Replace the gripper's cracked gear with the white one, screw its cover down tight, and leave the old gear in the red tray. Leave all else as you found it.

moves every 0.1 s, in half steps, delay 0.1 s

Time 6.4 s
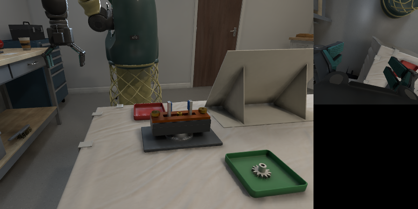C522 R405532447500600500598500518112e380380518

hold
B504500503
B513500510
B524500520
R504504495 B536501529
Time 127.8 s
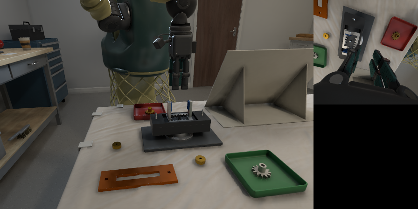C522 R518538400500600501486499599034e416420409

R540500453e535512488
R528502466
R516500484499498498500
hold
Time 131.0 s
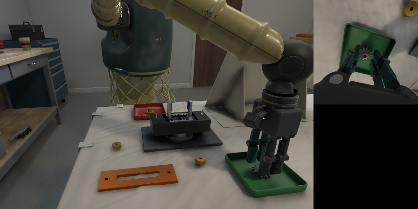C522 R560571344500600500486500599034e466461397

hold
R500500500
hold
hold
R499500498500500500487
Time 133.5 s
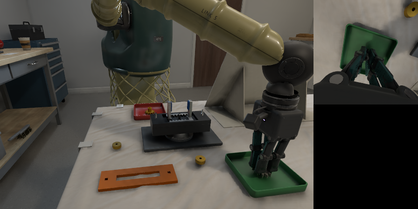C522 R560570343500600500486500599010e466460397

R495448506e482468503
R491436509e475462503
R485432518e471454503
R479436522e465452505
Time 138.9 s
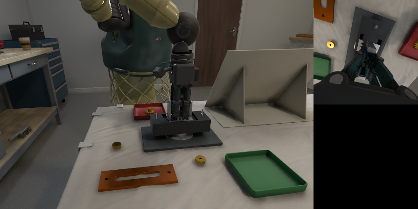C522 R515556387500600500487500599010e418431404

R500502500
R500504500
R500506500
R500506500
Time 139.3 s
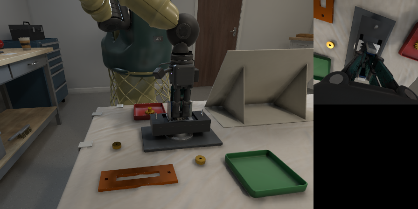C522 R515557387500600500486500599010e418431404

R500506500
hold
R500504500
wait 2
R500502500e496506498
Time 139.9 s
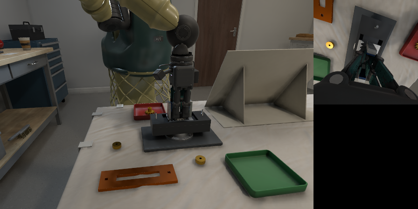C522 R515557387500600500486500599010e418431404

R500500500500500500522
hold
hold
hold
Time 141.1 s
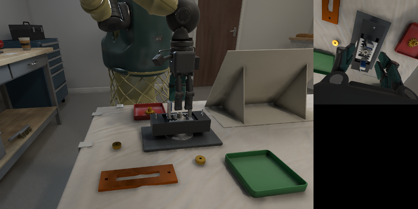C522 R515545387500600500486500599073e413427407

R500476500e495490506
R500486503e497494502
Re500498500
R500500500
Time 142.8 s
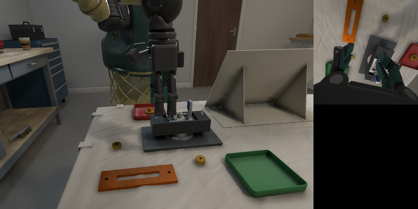C522 R500542364501600501486500599072e401432407

R462522446e488526494
R466534448
R467544450
R471550455
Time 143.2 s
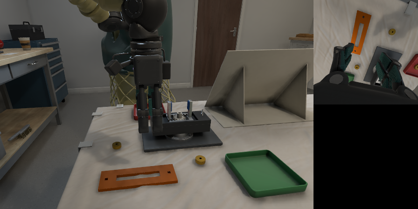C522 R492547351500600501486499599072e398437406

R477558467
R483564480e507536485
R492570489e510536486
R495572493e517532486
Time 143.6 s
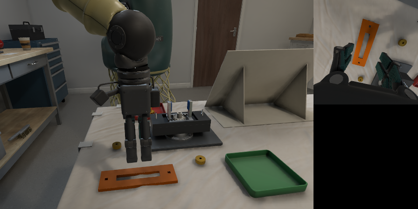C522 R486560343500600501486499599072e399444403

R499556496e514528488
R500538497e509522491
R502526499e508514494
R502520499e507510495
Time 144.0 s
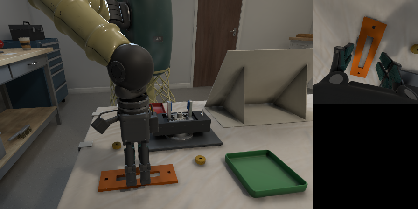C522 R485573342500600501486500599072e403451400

R502514499e505508497
R500510500
hold
hold
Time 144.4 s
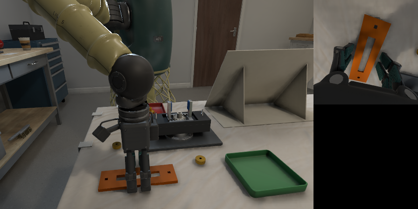C522 R485577342500600500486500599072e404452400

R501498502
hold
R501500502500500500494
hold
hold
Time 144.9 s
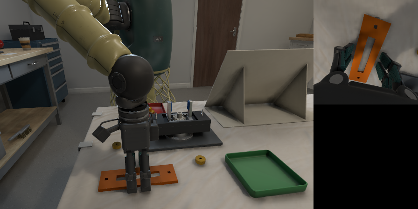C522 R486577342500600500486500599067e404452400

R502498499
R502498499500500500480
hold
hold
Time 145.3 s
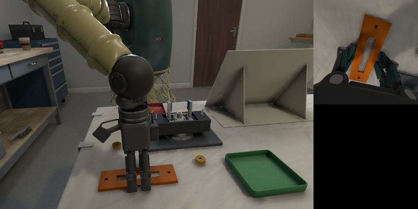C522 R486577341500600500486500599058e404452400

hold
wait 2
R500492503
R500484503
R501472502
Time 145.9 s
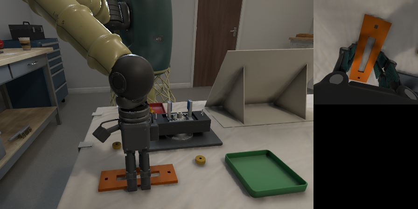C522 R486576342500600500486500599057e404452400

R501462502
R502444503e487478509
R505432507e486470512
R509426509e488466514
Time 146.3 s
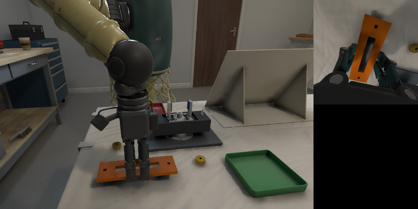C522 R486568342501600500486500599057e401448401

R510428510e488468514
R513432518e492468513
R519438528e495468513
R524446537e496470512
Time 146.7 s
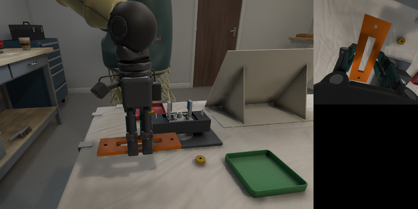C522 R488551345501600500486500599057e398439405

R528452547e498472511
R531460551e504474509
R535468554e510474508
R538480559e513476505
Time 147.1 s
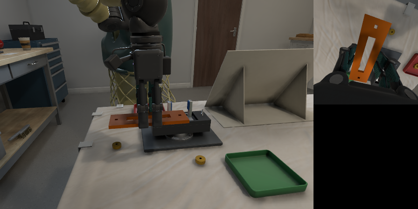C522 R493542354500600500486500599057e398434407

R540488560e516484501
R539496563
R539498563
R541496562
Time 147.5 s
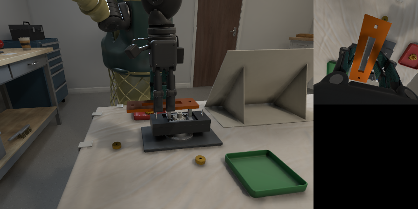C522 R503540369500600500487500599057e403428408

R540494560e526486499
R541498562e528488498
R540504557e535488498
R530514540e531496495
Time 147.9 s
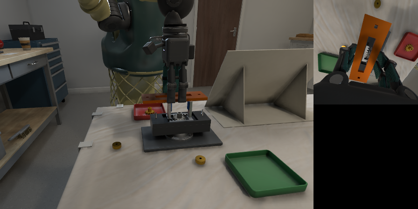C522 R512540382500600500486500599057e410425408

R518522522e521506492
R506516508e508508494
R501506502
hold
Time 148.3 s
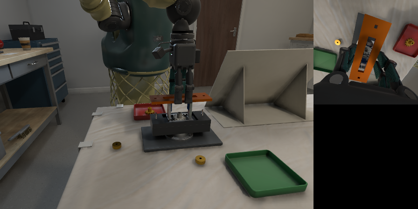C522 R515543387500600500486500599057e413426407

hold
R501500502
R500502503
hold
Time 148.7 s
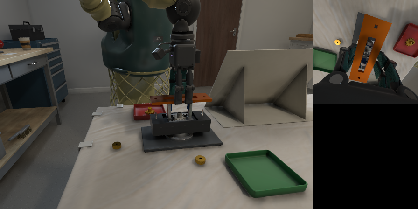C522 R515544387500600500486500599057e413426407

hold
hold
R502498503
R501500504
R500502503
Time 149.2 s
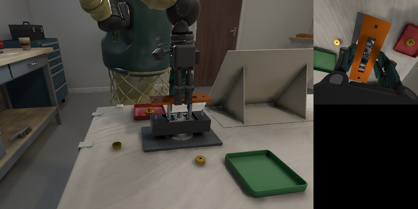C522 R515544387500600500486500599057e413426407

R500506503
R501508502
R503506500
R501502502
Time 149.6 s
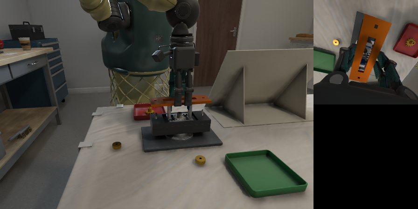C522 R515545387500600500486500599057e413426407

R500500500
R500498500
hold
hold
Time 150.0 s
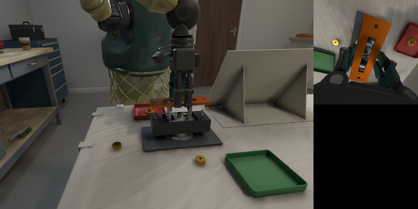C522 R515546387500600500486500599057e414426406

R501500502
R501504502
R501508502
R500510500
R500512500
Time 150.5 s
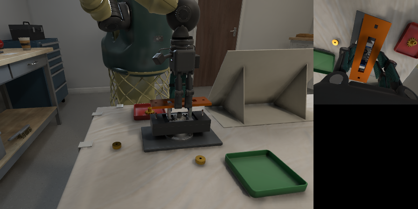C522 R515548388500600500486500599057e415427406

R500512500
R501512502e502510496
R501510502e502510496
R500508503e503506498
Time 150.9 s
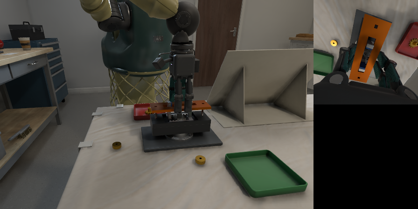C522 R515550387500600500486500599057e415428405

R500506503e502502499
Re502502499
R500500500
R500498500
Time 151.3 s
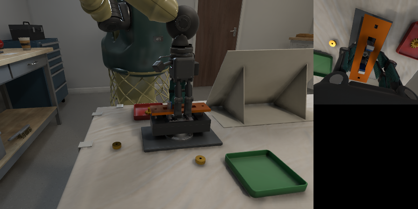C522 R515552388500600500486500599057e416429405

hold
hold
R502500499
hold
R502500499
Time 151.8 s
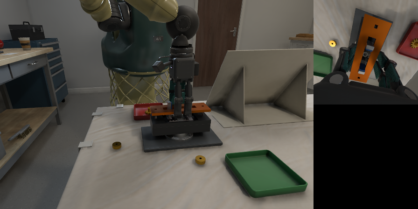C522 R515552387500600500486500599057e416429405

hold
hold
R500500500
R500502500
R501504502
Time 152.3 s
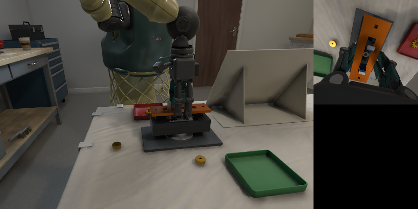C522 R515553387500600500486500599057e416429405

R501504502
R500504503
R498504501
R500504500
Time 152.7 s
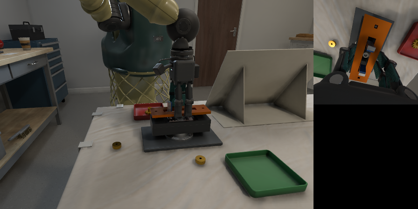C522 R515554387500600500486500599057e416430404

hold
R501500502
hold
hold
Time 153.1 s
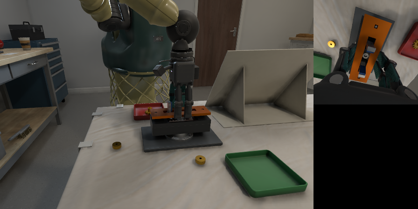C522 R515555387500600500486500599057e417430404

hold
R500502500
R500506500
R500508500
R501508502
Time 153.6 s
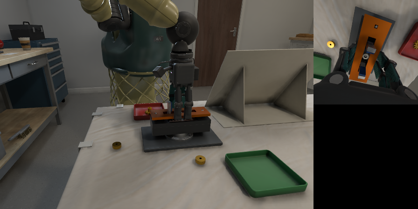C522 R515556387500600500486500599057e417430404

R501506502
R501506502
R501506502
R500504500
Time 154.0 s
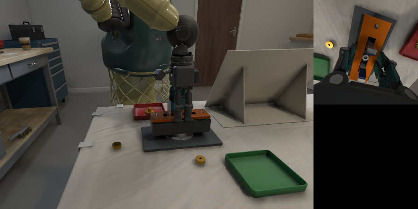C522 R515558387500600500486500599057e418431404

R500502500
R500504500e500508497
Re500508497
hold
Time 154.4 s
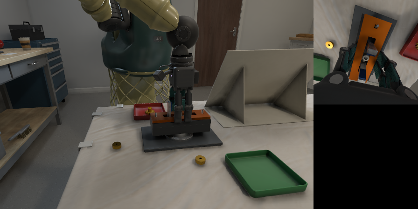C522 R515558387500600500486500599057e418432403

hold
R501502502
R501502502500500500514
R501500502500500500512
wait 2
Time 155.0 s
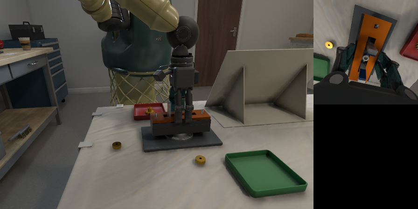C522 R515558387500600500486500599069e418432403

hold
R498490501
R498478501
R501462502
